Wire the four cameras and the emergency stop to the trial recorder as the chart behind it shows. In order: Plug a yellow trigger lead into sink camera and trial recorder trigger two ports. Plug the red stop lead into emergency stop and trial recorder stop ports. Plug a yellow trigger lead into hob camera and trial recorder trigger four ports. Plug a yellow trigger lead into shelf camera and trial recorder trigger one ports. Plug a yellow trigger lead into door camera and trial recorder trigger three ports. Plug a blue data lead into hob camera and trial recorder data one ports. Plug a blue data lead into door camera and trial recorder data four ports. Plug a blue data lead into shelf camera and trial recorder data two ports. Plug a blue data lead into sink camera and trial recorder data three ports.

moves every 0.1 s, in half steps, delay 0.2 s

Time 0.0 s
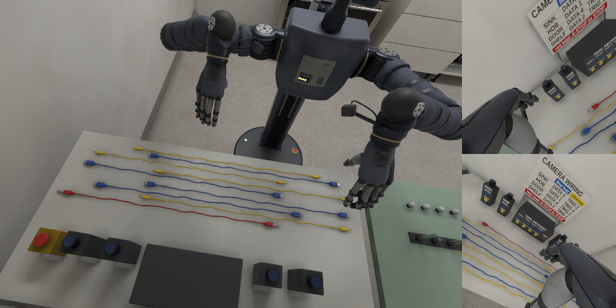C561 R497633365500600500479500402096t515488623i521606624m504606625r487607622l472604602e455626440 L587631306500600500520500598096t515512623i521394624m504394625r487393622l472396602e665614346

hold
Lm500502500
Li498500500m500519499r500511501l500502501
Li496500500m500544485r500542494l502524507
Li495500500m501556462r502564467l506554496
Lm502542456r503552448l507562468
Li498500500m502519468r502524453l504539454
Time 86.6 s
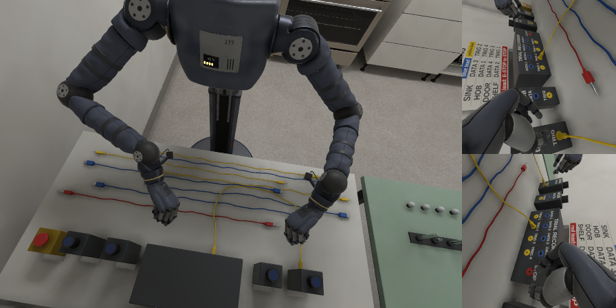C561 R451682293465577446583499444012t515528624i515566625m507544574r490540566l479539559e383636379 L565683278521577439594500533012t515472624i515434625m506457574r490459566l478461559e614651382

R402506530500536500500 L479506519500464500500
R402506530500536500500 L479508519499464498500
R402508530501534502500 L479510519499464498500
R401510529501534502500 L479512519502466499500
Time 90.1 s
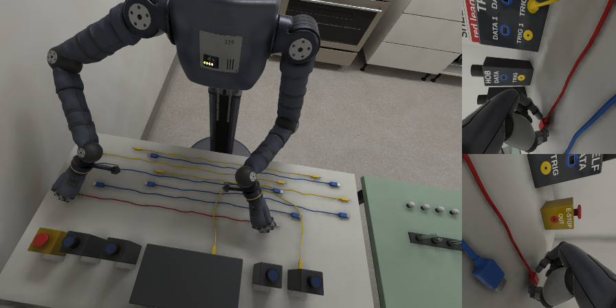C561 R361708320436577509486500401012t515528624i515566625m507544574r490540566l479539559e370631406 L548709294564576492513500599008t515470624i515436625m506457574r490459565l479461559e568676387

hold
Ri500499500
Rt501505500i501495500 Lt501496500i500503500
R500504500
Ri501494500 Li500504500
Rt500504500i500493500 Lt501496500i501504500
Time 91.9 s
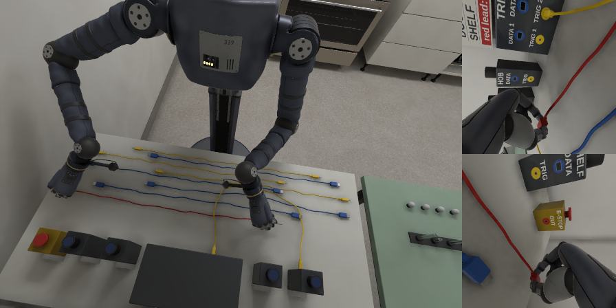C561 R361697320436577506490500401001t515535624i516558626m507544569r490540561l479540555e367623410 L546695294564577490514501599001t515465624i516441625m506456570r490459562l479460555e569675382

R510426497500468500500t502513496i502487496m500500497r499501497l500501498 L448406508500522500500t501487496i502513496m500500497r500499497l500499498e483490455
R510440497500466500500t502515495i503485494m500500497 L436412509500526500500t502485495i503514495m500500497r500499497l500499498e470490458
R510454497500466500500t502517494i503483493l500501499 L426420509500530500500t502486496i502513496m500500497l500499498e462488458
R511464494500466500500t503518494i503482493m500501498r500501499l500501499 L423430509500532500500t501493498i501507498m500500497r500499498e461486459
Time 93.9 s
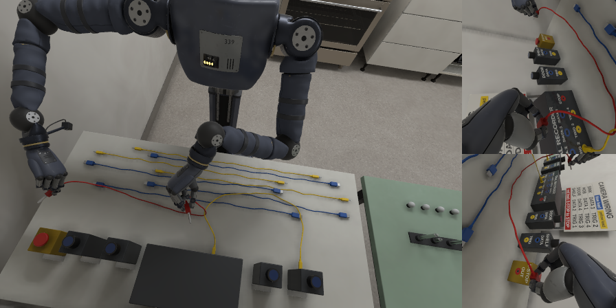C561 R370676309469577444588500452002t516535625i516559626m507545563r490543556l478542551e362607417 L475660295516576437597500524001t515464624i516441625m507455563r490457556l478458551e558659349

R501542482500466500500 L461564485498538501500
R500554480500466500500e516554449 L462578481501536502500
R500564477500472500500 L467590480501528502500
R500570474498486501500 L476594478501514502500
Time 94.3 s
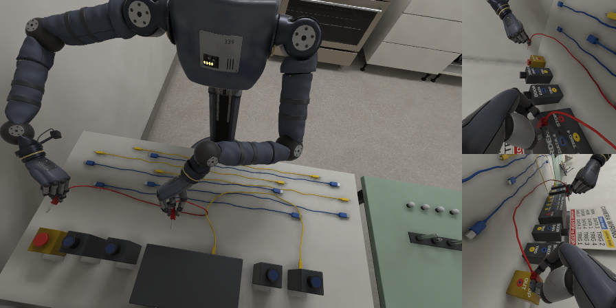C561 R371683306483577438596500473002t516535624i516559626m507545563r490543556l478542551e364615412 L466671292500576435600499499001t515464624i516441625m507455563r490457556l478458551e560658348

R500568477 L484586479
R498554481t500511497i502488496 L492566483498502501500
R497532487t500512496i502487495 L497542487
R499514493500500500500t500510497i502489496 L501520492500500500500t502485495i502515495
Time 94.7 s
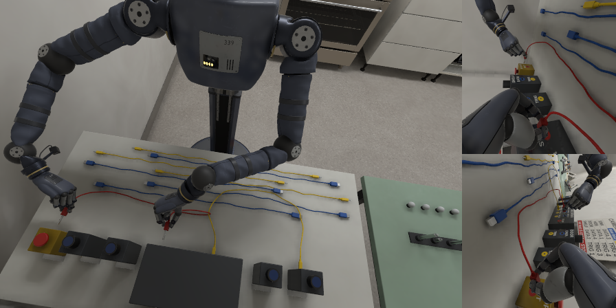C561 R371697300491576436599500486002t516535624i516559626m507545563r490543556l478542551e369627401 L460690288492577437599500487001t515464624i516441625m507455563r490457556l478458551e558659348

Ri502490497 Lt502490497i501510497
L501498502t502493498i501507498
hold
R500498500 L500500500t501492498
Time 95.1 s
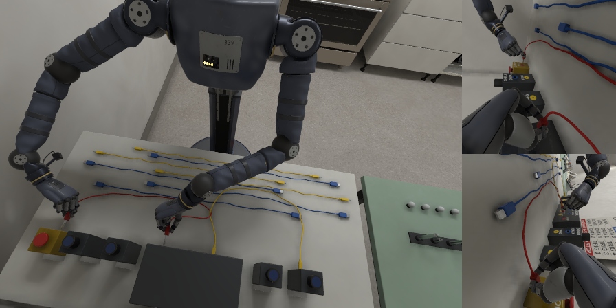C561 R371702298491576436599499486002t516535624i516559626m507545563r490543556l478542551e372631398 L460696286491577436599500486002t515465624i516441625m507455563r490457556l478458551e557659348

R502496496i501488496 L498500494503500500500i501508497
R502496493 L497498490506500501500
R501498492t501511497 L498498491
R499500493 L499500493
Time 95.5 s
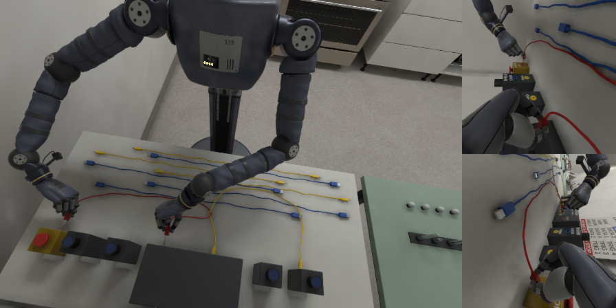C561 R371701298491576436599500486002t515535624i516559626m507545563r490543556l478542551e372631397 L459696285491577437599500486002t515465624i516441625m507455563r490457556l478458551e556658347

R498500491 L499498493
R498500491 L500498490
R497500490 L499498488
R496500488 L499498486
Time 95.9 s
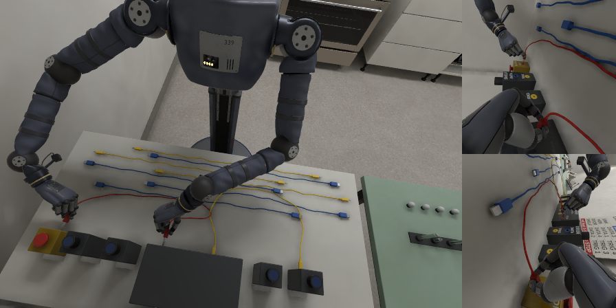C561 R371701296491576436599500486002t516535624i516559626m507545563r490543556l478542551e373631396 L459696284491578438599500486002t515465624i516441625m507455563r490457556l478458551e556658347

R496498485 L497498487
R496498488 L500500490
Rt500512496 L501500494
R499500496t500514495i502486495 Lt501489496i502509497
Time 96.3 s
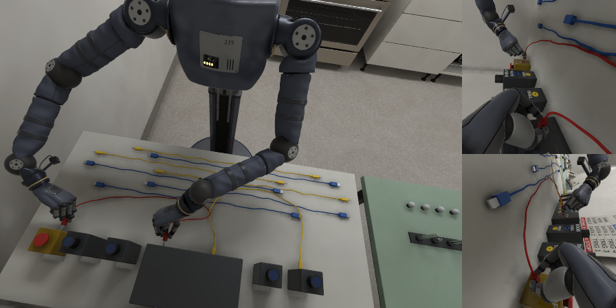C561 R370701294491576436599499486002t516535625i516559626m507545563r490543556l478542551e374632392 L459695281491578438599500486002t516465624i516441625m507455563r490457556l478458551e554656345

Rt500516494i503483494 L499500496t501486495i502512496
Rt501518494i503481493 Lt501485494i502514495
Rt502525490i505474489r500500501 Lt501478491i503521491
Rt504536482i508463480 Lt503468484i506532484r500500501
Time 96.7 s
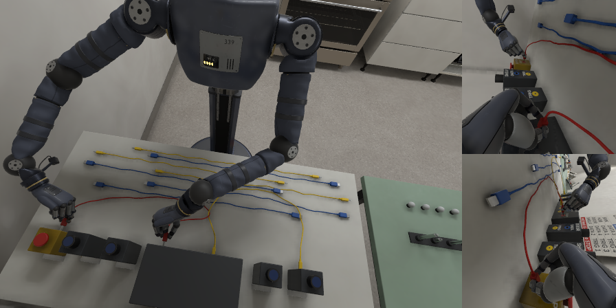C561 R370701293491576436599500486001t516535624i516559626m507545563r490543556l478542551e374632392 L459695281491578438599500486001t516464624i516441625m507455563r490457556l478458551e554656345

R499500496t504538480i508462478 Lt504465481i507535481
L499500496
R498500494r500500499 Lr499499499
Ri508462478 L501500494
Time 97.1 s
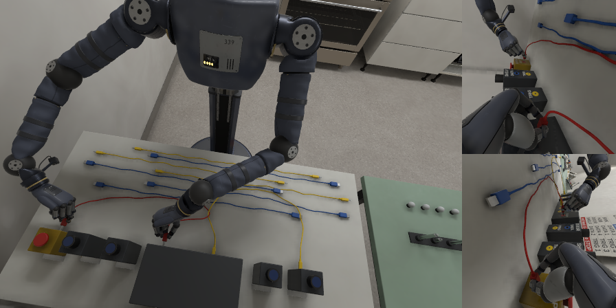C561 R370701293491576436599500486001t516536624i516558626m507545563r490543556l478542551e374632392 L459695281491578438599500486000t516463623i516441625m507455563r490457557l478458551e554656345

R498500491 L501500492t504466482
R499500486 L502500486
R497500480 L502502480500502500500
R496502478500496500500 L502502476499504498500
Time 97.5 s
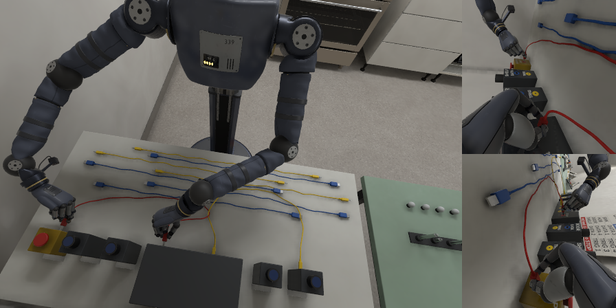C561 R370701293491576436599500486000t516536624i516558626m507545563r490543556l478542551e375632391 L459695280491578438599500486000t516463623i516441625m507455563r489457556l478458551e554656345

R496502478500492500500 L502502476499506498500
R494500476498492501500 L502502476500508500500
R493500475498492501500 L504502472500508500500
R492502471498492501500 L504502469500508500500
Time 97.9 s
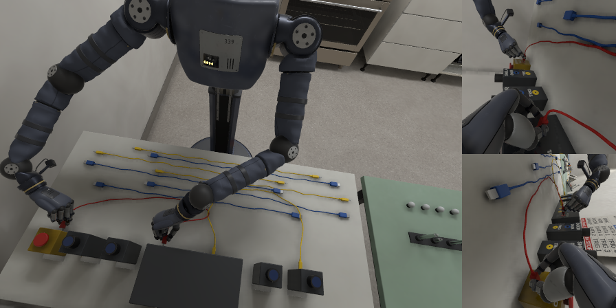C561 R369701291494577436600499490000t517536624i516558626m507545563r490543556l478542551e378633385 L459695278489578439598500482000t517463623i517441625m507455563r489457556l478458551e554653342

R493502468498494501500 L503504465498506501500
R494502466t503536481i508460477 L505504461i506536480
R494502472500500500500 L503504468
hold
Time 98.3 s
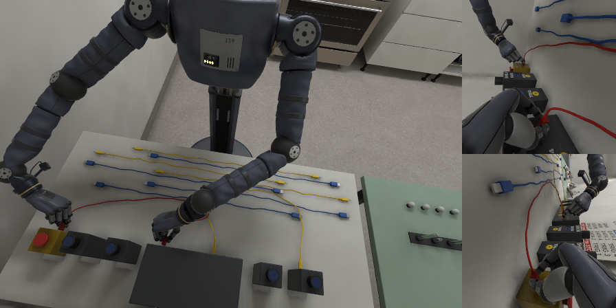C561 R369701288498576436600500496000t518537624i516559626m507545563r490543556l478542551e382633377 L459695276485578440597500476000t519462623i517441625m507455563r489457556l478458551e553651340

hold
hold
R498502481
R499502486 L501502484
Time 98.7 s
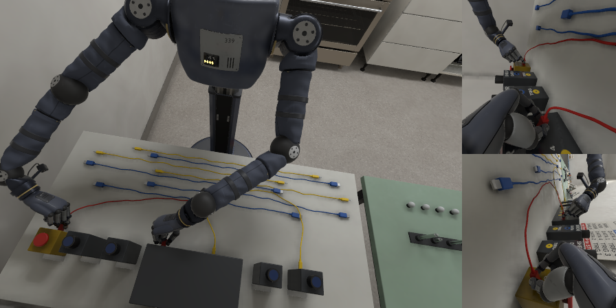C561 R369701288498577436600499497000t519539623i516560627m507545563r490543556l478542551e383633375 L458695275485578440597500476000t519462623i517440625m507455563r489457556l478458551e553651340

R501502489 L500502487
L500502487
hold
hold
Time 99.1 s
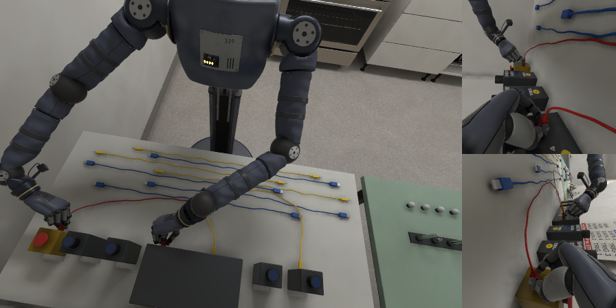C561 R369701288498577436600500496000t519538624i516560626m507545563r490543556l478542551e382633378 L458695275485578440597500476000t519462623i517441625m507455563r489457556l478458551e553651340

hold
hold
Re509510495
hold
Re514516495
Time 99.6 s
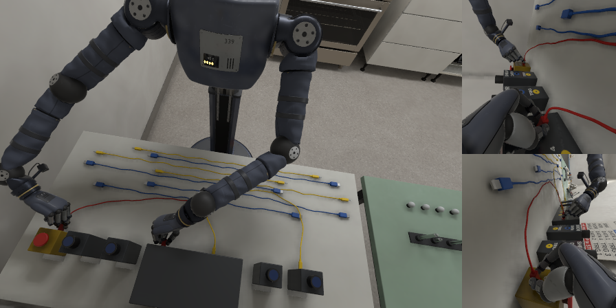C561 R369701288498577436600500496000t519538623i516560626m507545563r490543556l478542551e382634378 L458695275485578440597500476000t519462623i517441625m507455563r489457556l478458551e553651340

hold
Re515516493
hold
R501502489t501520492i504475490e514514495 L501502489t501481492i503522491
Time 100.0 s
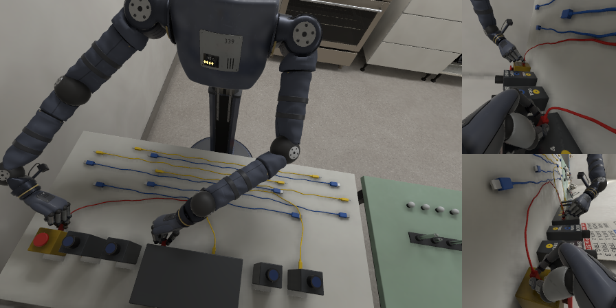C561 R369701288498577436600500496000t518538623i516560626m507545563r490543556l478542551e383636378 L458695275485578440597500476000t519462623i517441625m507455563r489457556l478458551e553651340

R503500490t500502499i500498499 Lt500498499i500502499
R502502493t500499500i500501500 L501502492t500501500i500499500
R501502494t500498500i500503500 L502502496t499502500i499498500
R500502497t500497500i500503500 Lt499503500i500497500
